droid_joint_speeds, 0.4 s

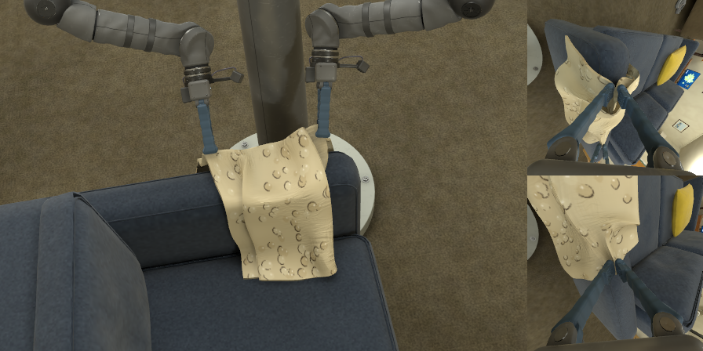R joints 46 33 -123 115 2 -85 40, 332 -68 646, 65 27 -71, 65 28 71, 2. L joints -3 44 -84 120 -14 -100 53, 234 182 650, 71 11 -69, 65 27 71, 4. Camera 1407 499 2091, -56 -23 -79, -27 96 -9

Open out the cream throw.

[0.49, 0.30, 0.02, 0.49, 0.52, 0.21, -0.34, 1.00, -0.17, -0.08, 0.44, 0.54, 0.71, -0.62, -0.33, 1.00]
